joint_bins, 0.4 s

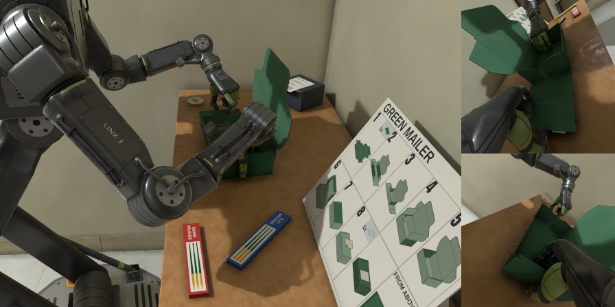R joints 35 28 -46 92 71 -70 -46, 442 -59 815, 1 4 -100, 10 99 4, 46, tips 15 12 124, 21 70 124, 4 76 124, -12 72 122, -27 73 109. L joints 17 26 1 88 65 -86 -63, 470 261 810, 5 -10 -99, -42 90 -11, 32, tips 15 -14 108, 16 -78 107, 6 -43 75, -10 -40 66, -21 -39 60. Torso joints 442. Base. Camera 188 -946 1422, 21 83 -52, 97 -24 2

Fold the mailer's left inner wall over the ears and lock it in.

128 128 128 128 128 128 128 126 128 128 128 128 128 128 128 128 128 128 128 128 128 128 128 134 128 124 139 131 118 138 69 128 127 127 128 128 128 128 128 128 128 128 128 128 128 128 128 128 128 128
